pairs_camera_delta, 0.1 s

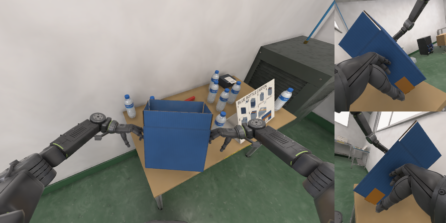R 222 158 641, -57 74 36, -82 -55 -15, 66, tips 13 -11 103, 18 82 107, 3 55 105, -11 87 103, -23 88 86. L -149 144 654, 54 78 33, -84 50 20, 67, tips 13 11 103, 17 -83 106, 3 -55 105, -11 -88 102, -24 -88 86. Base. Head 1 47. Camera 795, 0 -68 -73

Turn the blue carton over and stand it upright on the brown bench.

R: position x=+2 y=+22 z=+50 rotation rx=+15.5 ry=+5.7 rz=-10.7 grip=+4 thumb thumb_x=+0 thumb_y=+0 thumb_z=+0 index index_x=+0 index_y=+11 index_z=-4 ring ring_x=+0 ring_y=+4 ring_z=-1 little little_x=+0 little_y=+0 little_z=+0 | L: position x=-1 y=+23 z=+49 rotation rx=+16.4 ry=-4.1 rz=+9.9 grip=+4 thumb thumb_x=-1 thumb_y=+1 thumb_z=+0 index index_x=+0 index_y=-8 index_z=-2 middle middle_x=+0 middle_y=+0 middle_z=+0 ring ring_x=+1 ring_y=-7 ring_z=-2 little little_x=+0 little_y=+0 little_z=+0 | base forward=+0 left=+0 turn_left=+0.0 | head pan=-0.1 tilt=+0.0
